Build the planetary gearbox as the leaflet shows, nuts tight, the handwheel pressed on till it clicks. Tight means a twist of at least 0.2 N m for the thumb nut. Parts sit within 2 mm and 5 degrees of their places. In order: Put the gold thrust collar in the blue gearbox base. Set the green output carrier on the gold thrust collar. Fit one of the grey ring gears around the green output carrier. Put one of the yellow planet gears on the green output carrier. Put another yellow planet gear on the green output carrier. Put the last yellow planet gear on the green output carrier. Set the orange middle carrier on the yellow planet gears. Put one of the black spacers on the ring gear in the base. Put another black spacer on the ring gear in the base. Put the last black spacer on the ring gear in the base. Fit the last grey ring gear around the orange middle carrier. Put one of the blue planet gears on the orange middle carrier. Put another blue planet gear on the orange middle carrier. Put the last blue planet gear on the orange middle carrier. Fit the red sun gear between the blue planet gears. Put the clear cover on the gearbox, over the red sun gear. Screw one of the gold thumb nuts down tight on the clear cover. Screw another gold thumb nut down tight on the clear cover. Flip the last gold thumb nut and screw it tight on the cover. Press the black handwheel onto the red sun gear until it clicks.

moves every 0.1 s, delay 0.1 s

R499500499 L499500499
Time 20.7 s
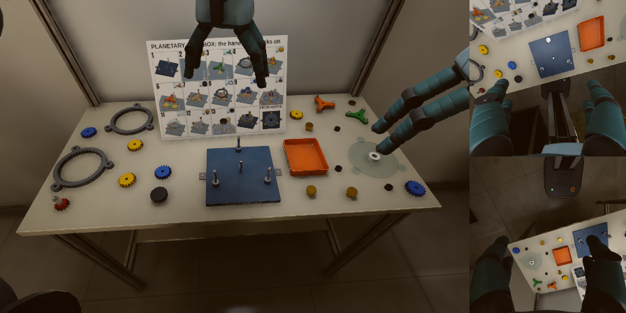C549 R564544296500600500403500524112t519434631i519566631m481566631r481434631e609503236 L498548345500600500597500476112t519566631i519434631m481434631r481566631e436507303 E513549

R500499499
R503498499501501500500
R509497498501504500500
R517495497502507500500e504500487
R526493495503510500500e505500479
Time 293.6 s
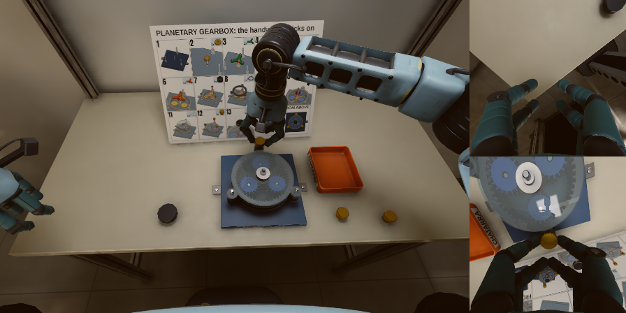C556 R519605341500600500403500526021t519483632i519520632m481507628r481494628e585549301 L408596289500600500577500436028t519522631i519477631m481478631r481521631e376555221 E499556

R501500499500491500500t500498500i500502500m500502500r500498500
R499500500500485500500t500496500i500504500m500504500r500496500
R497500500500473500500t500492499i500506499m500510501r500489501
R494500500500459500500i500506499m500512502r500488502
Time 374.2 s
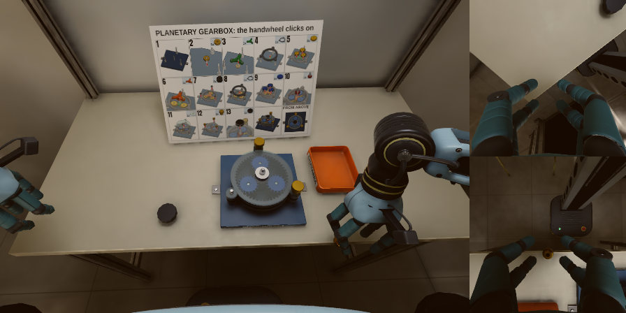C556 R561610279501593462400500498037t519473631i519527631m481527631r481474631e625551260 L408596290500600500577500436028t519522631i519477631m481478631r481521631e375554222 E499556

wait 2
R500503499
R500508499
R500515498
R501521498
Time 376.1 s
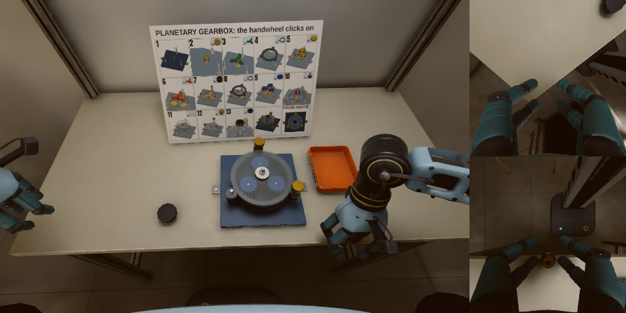C556 R561622278501593462400501498031t519476631i519524631m481524631r481478631e624554261 L408596290500600500577500436028t519522631i519477631m481478631r481521631e375554222 E499556

Ri500496500m500496500r500504500
Rt500504501i500495500r500505500
Rt500504500i500495500m500496500
Rt500504500i500495500m500496500r500504500
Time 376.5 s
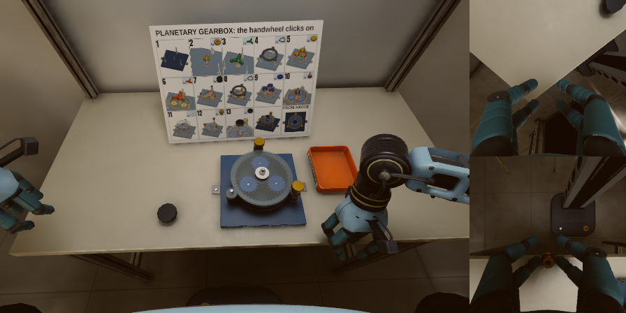C556 R561622278501593462400501498023t519480631i519519631m481520631r481482631e624554261 L408596290500600500577500436028t519522631i519477631m481478631r481521631e375554222 E499556

Rt500505500i500495500r500504500
Rt500504500i500495500m500496500r500504500
Rt500504500i500495500m500496500r500504500
Rt500505500i500495500r500499500
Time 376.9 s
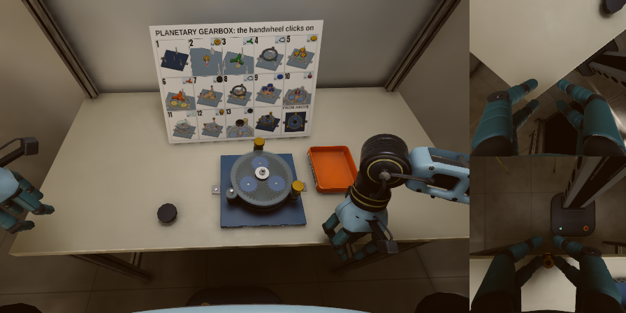C556 R561622278501593462400501498012t519486631i519514631m481517631r481486631e624554261 L408596290500600500577500436028t519522631i519477631m481478631r481521631e375554222 E499556

Rt500501500i500499500m500499500r500501500
Rt500502499i500495498m500494498r500507498
Rt500505497i500489495m500488495r500514494
Rt500510495i500483491m500481492r500520491
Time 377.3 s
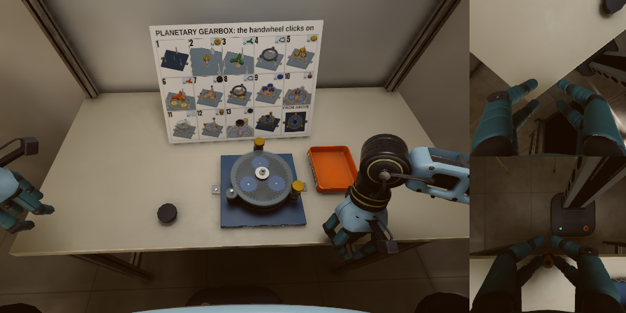C556 R561622278501593462400501498005t519489630i519510630m481516631r481486631e624554261 L408596290500600500577500436028t519522631i519477631m481478631r481521631e375554222 E499556

hold
Rt500504498i500494496m500485494r500515493
Rt500497501i500504501m500496498r500505498
Rt500496502i500506502m500497499r500504499
hold
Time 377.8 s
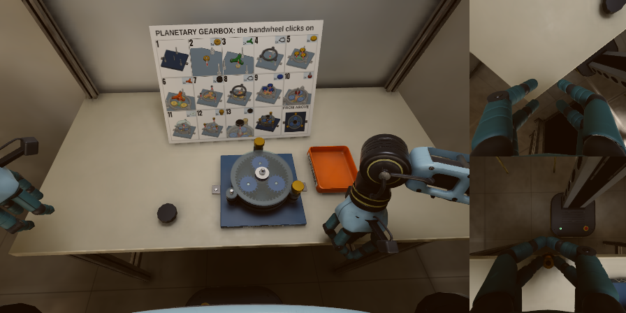C556 R561622278501593462400501498000t519492629i519505628m481515631r481487631e624554261 L408596290500600500577500436028t519522631i519477631m481478631r481521631e375554222 E499556

Rt499500500i500500501m500493497r500507497
Rt500507497i500491496m500486494r500515493
Rt500510495i500486493m500481492r500519491
hold
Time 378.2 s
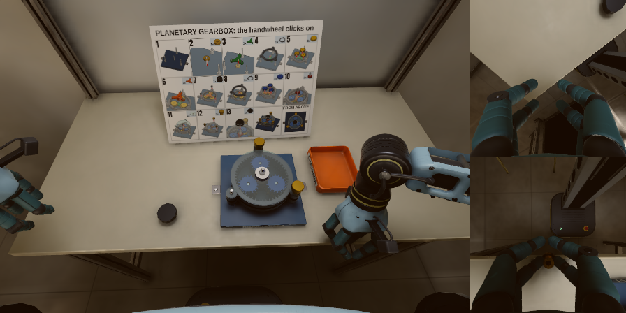C556 R561622278501593462400501498000t518490629i519507629m481515630r481487631e624554261 L408596290500600500577500436028t519522631i519477631m481478631r481521631e375554222 E499556

Rt500503499i500494497m500485494r500515494
Rt500496502i500504502m500496499r500505499
Rt500495502i500505502m500497499r500504499
Ri500505502
